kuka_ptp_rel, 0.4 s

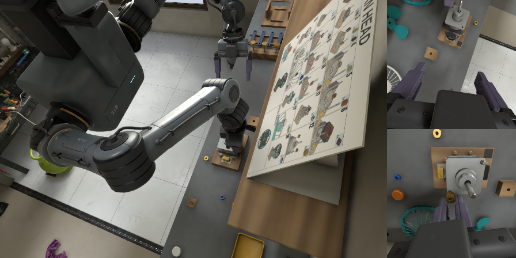R joints 113 9 -114 92 -69 22 -18, 486 -23 124, 0 0 -100, -19 98 0, 17. L joints 126 65 -113 127 -58 26 80, 414 191 218, 9 -50 -86, -98 -17 0, 94. Torso joints 456. Base. Camera 631 -364 907, -34 40 -85, 91 36 -20

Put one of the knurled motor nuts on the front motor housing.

R: PTP_REL {A1 -0.59, A2 0.17, A3 -0.10, A4 0.65, A5 0.35, A6 -0.84, A7 0.50}
R: GRIP(0.0)
